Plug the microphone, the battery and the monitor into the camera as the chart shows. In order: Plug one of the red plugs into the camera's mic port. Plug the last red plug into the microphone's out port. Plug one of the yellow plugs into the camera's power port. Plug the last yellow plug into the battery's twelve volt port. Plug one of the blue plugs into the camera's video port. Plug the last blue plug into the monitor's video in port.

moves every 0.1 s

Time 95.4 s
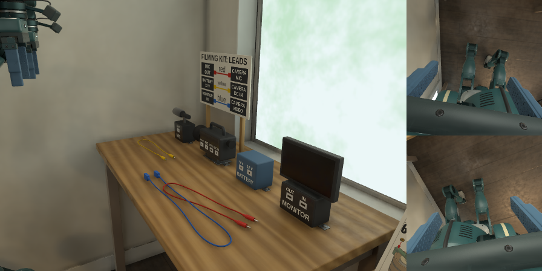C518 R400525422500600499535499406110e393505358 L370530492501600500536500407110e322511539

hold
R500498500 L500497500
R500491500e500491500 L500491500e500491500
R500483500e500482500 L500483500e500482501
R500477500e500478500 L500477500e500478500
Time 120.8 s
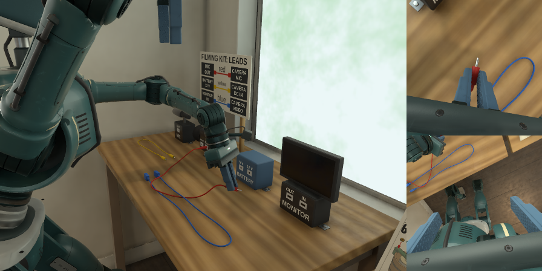C518 R485504407499600499526499403110e471484344 L521605449530594482447500415010e460546518

L499498504
L500499502
hold
hold
hold
L496500509500498500500
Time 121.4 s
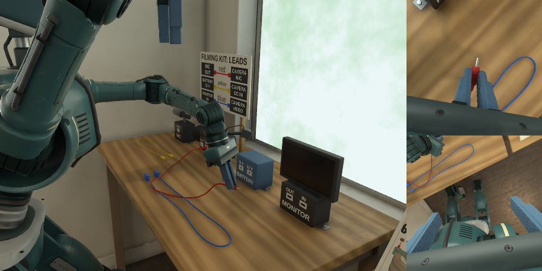C518 R484504407499600499526499403110e471484344 L521604449530594482447501415010e460545519

L492500522500495500500
L487500536500492500500
L483500546500491501500
L482500550500490501500e469494535
L481500551500489500500
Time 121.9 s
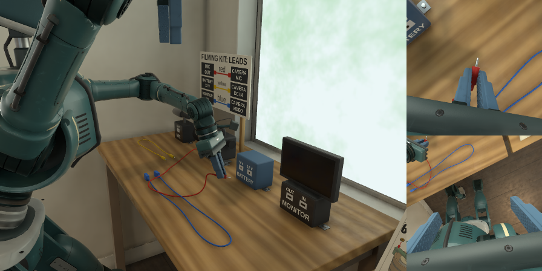C518 R485504407499600499526499403110e471484344 L514604470533594486461500408010e448544534

L481499552500489500500
L481499551500489501500
L481500551500490501500
L481500550501490500500e462496521
L481500551501489500500
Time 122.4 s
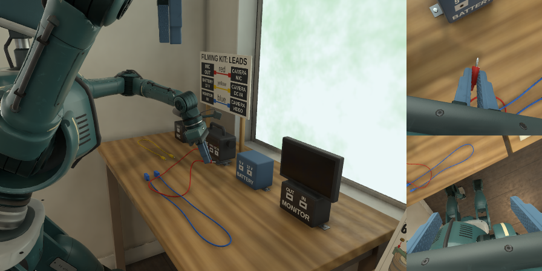C518 R485504407499600499526499403110e471484344 L504604498535593493480500402010e427543549

L481499551500489501500
L481500551500490501500
L481500551500490500500
L481501551500489500500
L480500551500489500500
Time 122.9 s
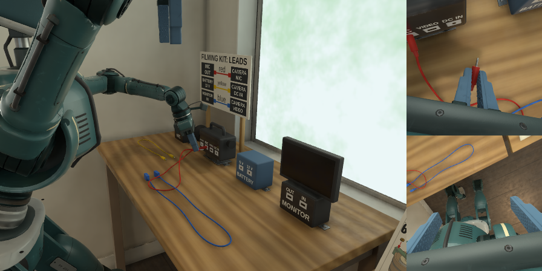C518 R484504407499600499526499403110e471484344 L494604527535594500501500400010e406543556

L480500551501489500500e469496504
L481501551501489500500
L482500550500490500500
L481500551500490501500
L481500551500489501500
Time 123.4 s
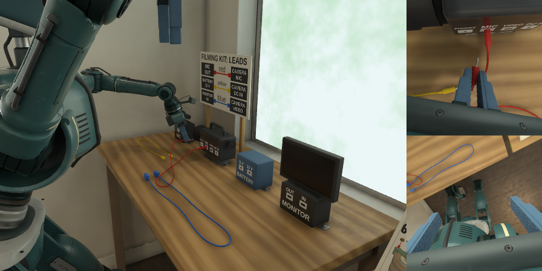C518 R484504407499600499526499403110e471484344 L483604555534594507521500402010e391543557

L480500551500489500500
L480499550501489500500
L481499549501489500500
L483500545500491500500
L486500539500492500500
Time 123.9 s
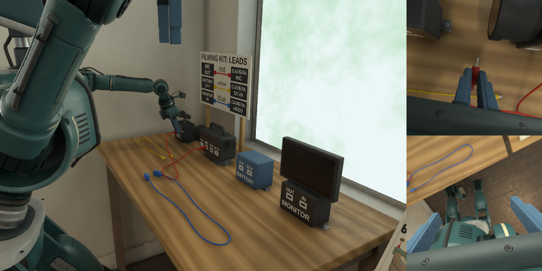C518 R485504407499600499526499403110e471484344 L474604583532594514540500408010e385543557

L489500529501494500500
L492500520501496500500
L496500512500497500500
L498500506
hold
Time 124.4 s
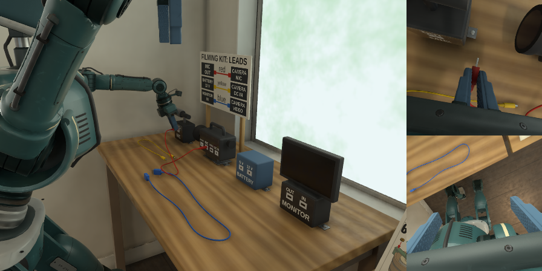C518 R485504407499600499526499403110e471484344 L470604593531594516547500412010e385543557

hold
hold
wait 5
L496505509
L491509519
L486513527
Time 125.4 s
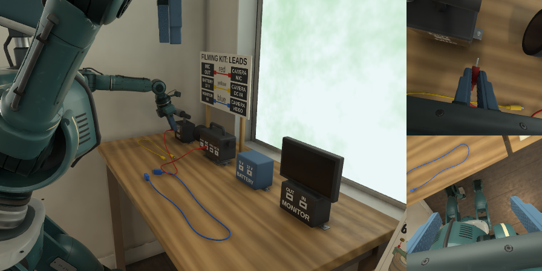C518 R485504407499600499526499403110e471484344 L468606597531594516547500412010e385543557

L484515531
L487513528
L492510521501500500500
L499505515e510499501
L506502509e512498501
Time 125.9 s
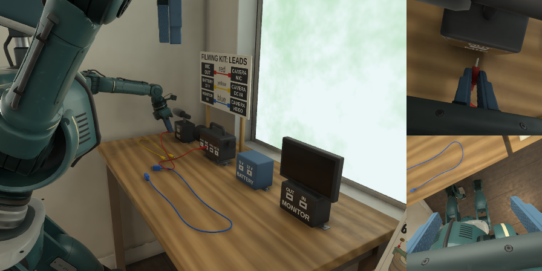C518 R484504407499600499526499403110e471484344 L463612611531594517547500412010e389544557

L509500506
L509499505
L508499504
L508500504
L509500504
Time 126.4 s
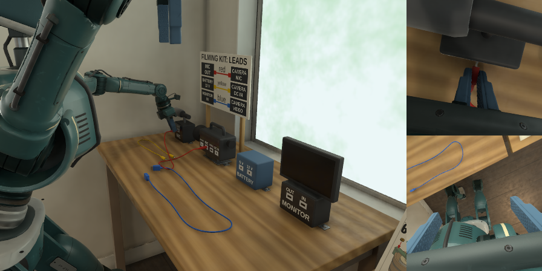C518 R484504407499600499526499403110e471484344 L467612613530594517547501412010e395545557

L509500504
L509500504
L509500504
L507500503
L506499503
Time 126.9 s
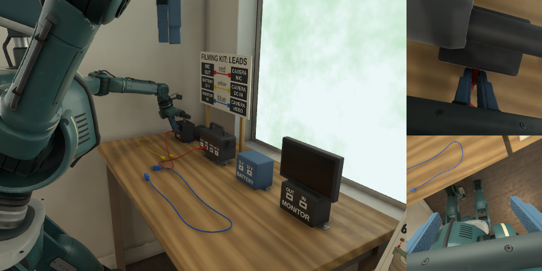C518 R484504407500600499526499403110e471484344 L468612614529594516547501412010e399545557

L502499501
L499499499
L499499498
L499499498
hold
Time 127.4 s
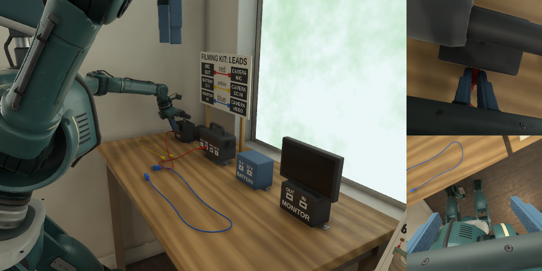C518 R485504407499600499526499403110e471484344 L468612614531594517547501412010e397545557

hold
L500499499
L501499500500501500514
L501499500500501499513
hold
hold
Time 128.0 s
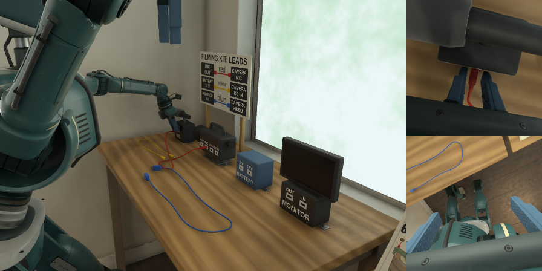C518 R484504407499600499526499403110e471484344 L469612614532593517546501411023e397545557

hold
hold
L495491497
L490481493500501501500
L487473484500506501500
L487472477500511500500
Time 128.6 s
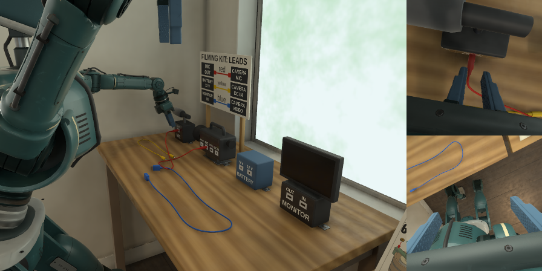C518 R485504407499600499526499403110e471484344 L464603609532594515541501409023e389543557

L492483475499515500500
L500497475499518500500
L504504475500519500500
L504504476500519500500
L503504476499519500500
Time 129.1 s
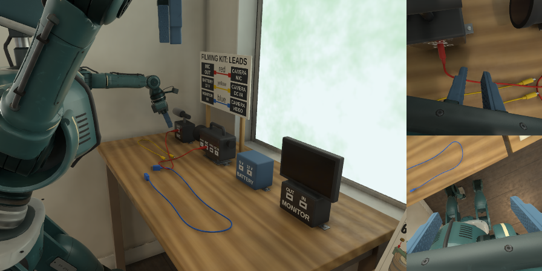C518 R484504407499600499526499403110e471484344 L463601595535593504507501400023e381542556

L503505476499519500500
L504504477500518500500
L504504477500518500500
L503505476500519500500
L503506477500519500500
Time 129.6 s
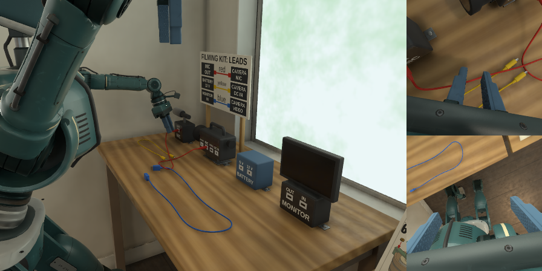C518 R485504407499600499526499403110e471484344 L465604582534593491472501404023e380542556

L503506478500519500500
L503506478499519500500
L502508478500518501500
L502509478500518501500
L502509478500519500500
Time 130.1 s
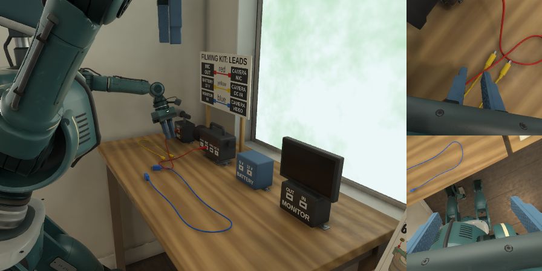C518 R485504407499600499526499403110e471484344 L466608571528594479439501420023e382543556

L502509479500519500500
L502509481500517500500
L502508484499514500500
L501506488499510500500
L500505492500507500500
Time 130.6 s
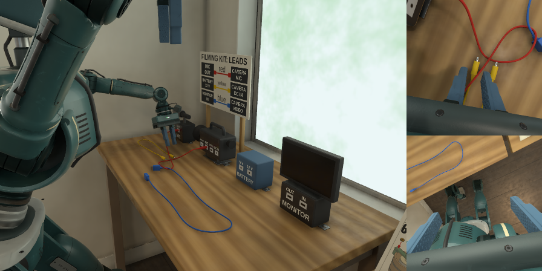C518 R485504407499600499526499403110e471484344 L466612562522594472420500439023e385544557

L500503495500504500500
L501501498500502500500
hold
hold
hold
L500506499502500502500e502497501
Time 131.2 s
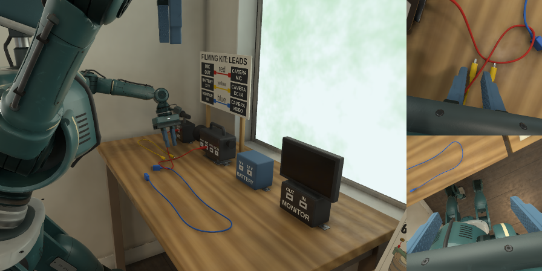C518 R484504407499600499526499403110e471484344 L466613561521594472419500442023e386545557

L500512498504500503500e505498501
L501517498505499503500e507501501
L500520499504499503500
L500517499502500502500
L500512500
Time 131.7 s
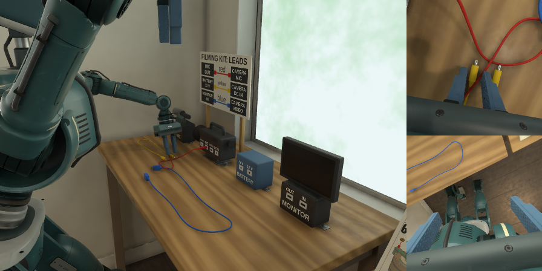C518 R485504407499600499526499403110e471484344 L466622560516596478419500442023e390545557

L500507500
L500504500
hold
hold
L500500500500500500477
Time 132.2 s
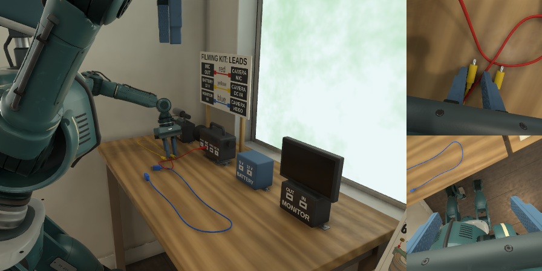C518 R485504407499600499526499403110e471484344 L466624561516596478419500442023e390545557

hold
hold
hold
hold
hold
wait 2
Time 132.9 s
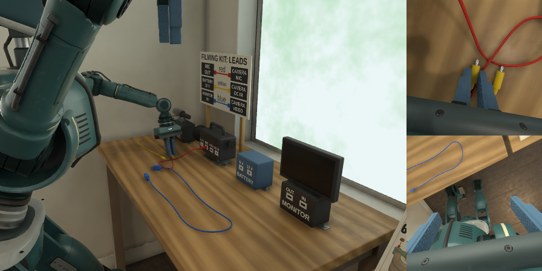C518 R485504407499600499526499403110e471484344 L466624561516596478419500442011e390545557

L500494500500497500500
L501488500500492500500
L502482499500488500500
L504478499500485500500
L506477497500483500500
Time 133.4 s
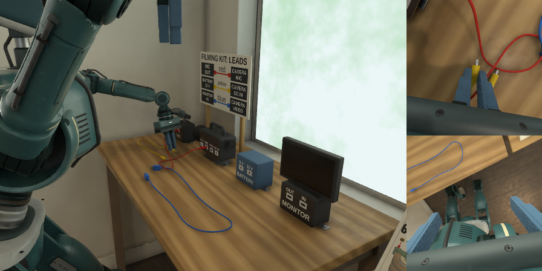C518 R484504407499600499526499403110e471484344 L468615560520596482432500426011e387544557

L507479496500483500500
L510482495500483500500
L512485493500483500500
L512488493500485500500
L510491494500488500500
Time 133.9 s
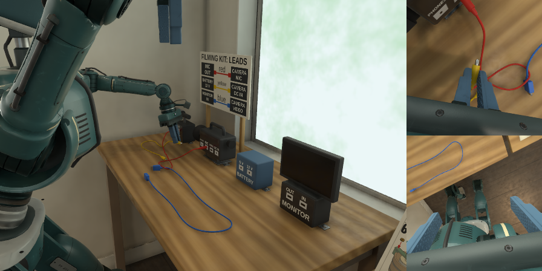C518 R485504407499600499526499403110e471484344 L474607556525596489458500409011e387543557

L507494495500491500500
L505496497500494500500
L503497498500496500500
L502498499
hold
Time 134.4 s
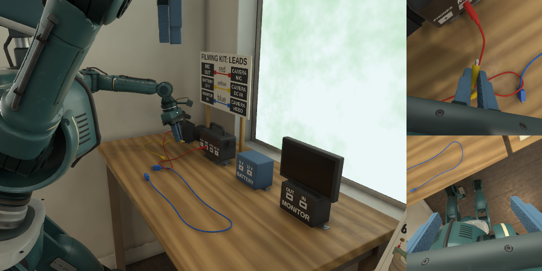C518 R484504407499600499526499403110e471484344 L476605555525596491466501406011e389543557

hold
hold
L503500498500497500500
L506500496500493500500
L510500494500489499500
L513499492500485499500
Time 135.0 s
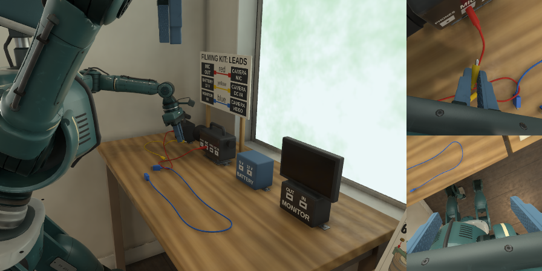C518 R485504407499600499526499403110e471484344 L478605553527596494476501403011e391543557

L515499490500484499500
L515499490500484499500e514498501
L515499491500483499500e515497500
L515499491500483499500e516497500
L515499490500483499500
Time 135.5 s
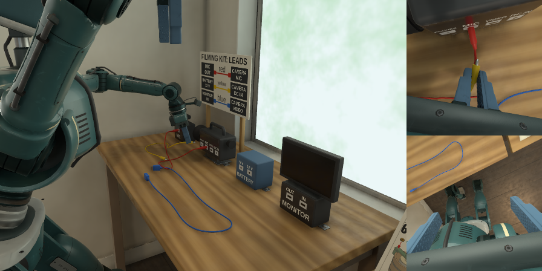C518 R484504407499600499526499403110e471484344 L487604547529596503508501400011e399542557

L515499491500483499500
L515499491500484499500
L514499491500484499500
L512499492500486499500
L509500494500489500500
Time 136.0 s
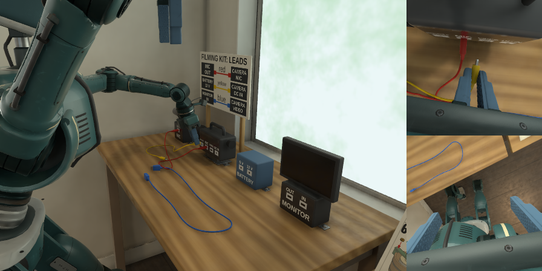C518 R485504407499600499526499403110e471484344 L496604542528595512538500407011e408542556

L507500496500492500500
L505500498500494500500
L502500498
L501500499500499500500
hold
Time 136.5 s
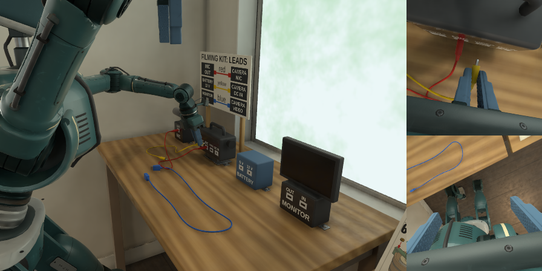C518 R484504407499600499526499403110e471484344 L498604541527595515546500411011e412542555

hold
hold
L506502492
L513505483500499500500
L517510480
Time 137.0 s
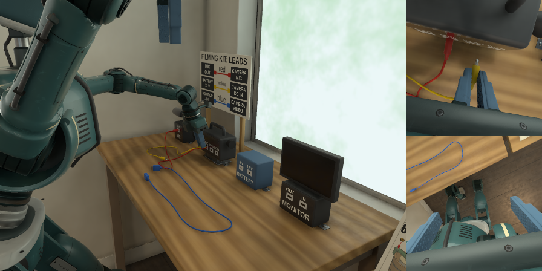C518 R485504407499600499526499403110e471484344 L502605536526595515547501412011e416542554

L518514481
L514515489e519504493
L510513499e510502496
L508507504e508500497
L509502505e507502497
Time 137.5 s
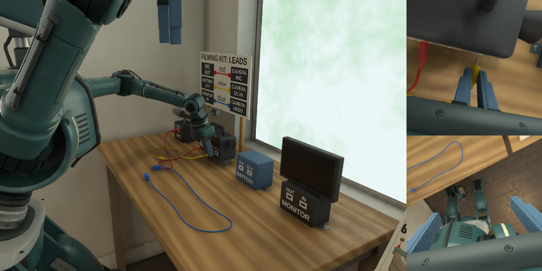C518 R485504407499600499526499403110e471484344 L508612533526595515547501412011e424544551

L509499505e507502497
L507500504e504501498
L508500504e504501498
L509500505e507501497
L509500505e505498498
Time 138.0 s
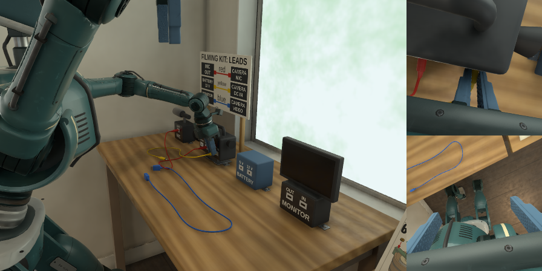C518 R484504407500600499526499403110e471484344 L512611535525596514547501412011e427545549

L508500505e505499498
L507500504
hold
L503500501
L499500499
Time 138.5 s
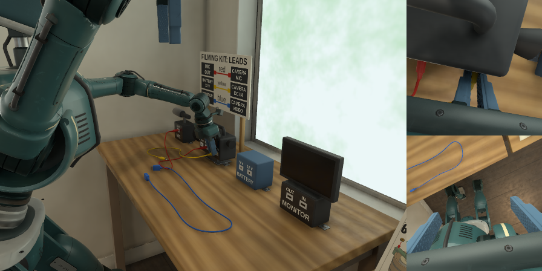C518 R484504407499600499526499403110e471484344 L512612535526596515547501412011e427545549

L499499499
L499499499
hold
hold
L500499500499500501500
L501499500499500502514
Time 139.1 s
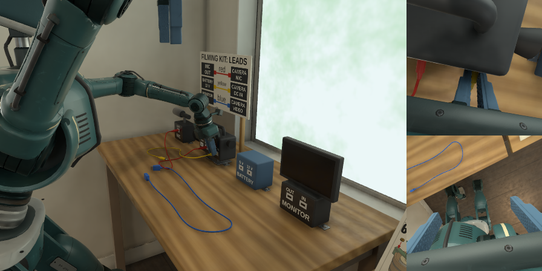C518 R485504407499600499526499403110e471484344 L512612535526596514547500412011e427545550

L501499500500500501512
L501500501
hold
hold
hold
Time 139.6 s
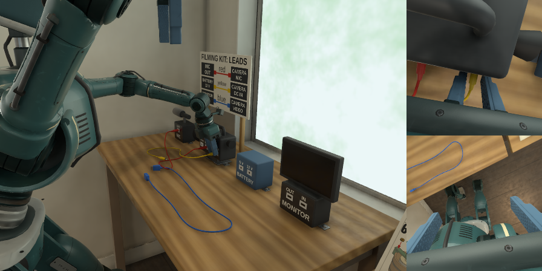C518 R484504407499600499526499403110e471484344 L512611535525596514547501412023e427545549

L495491497
L488481495500501500500
L478473495500505500500
L469472497500509500500
L468483504500514499500
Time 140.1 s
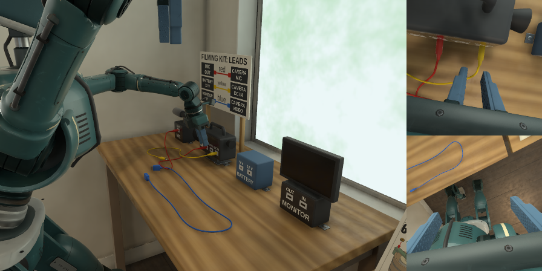C518 R484504407499600499526499403110e471484344 L501600534527596512538501408023e418541553

L470497510500518499500
L473505513500519499500
L474506513500519499500
L473506513500518499500
L472506514500518500500
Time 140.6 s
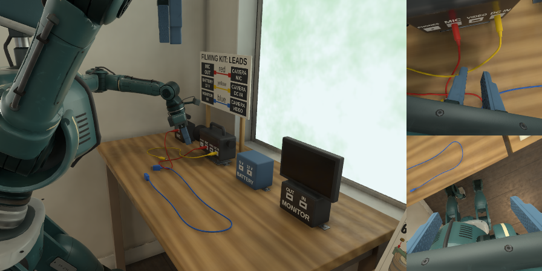C518 R484504407499600499526499403110e471484344 L485602541532595501503500400023e397542557

L473506513500519500500
L473506513500519499500
L473508513500518499500
L474509512500518499500
L474511512500519499500
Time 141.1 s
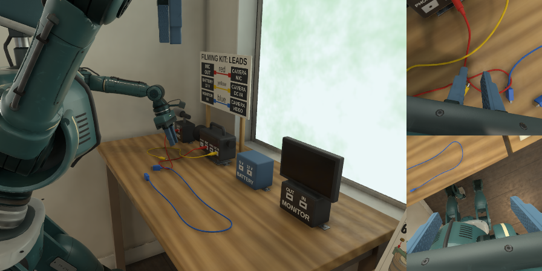C518 R485504407499600499526499403110e471484344 L470607548532594490468501405023e381542556

L475512512499519499500
L477512511499516499500
L481512509500514499500
L486509506500511500500
L491506504500507500500
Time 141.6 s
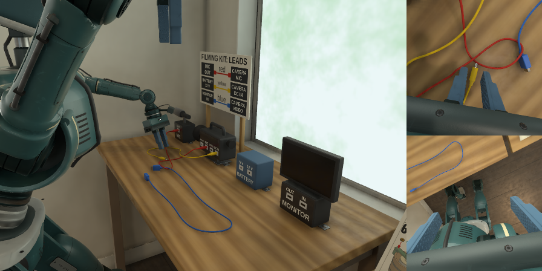C518 R484504407499600499526499403110e471484344 L459612554529594481444500417023e373542555

L495503502500504500500
L497501501
hold
hold
hold
L499508499
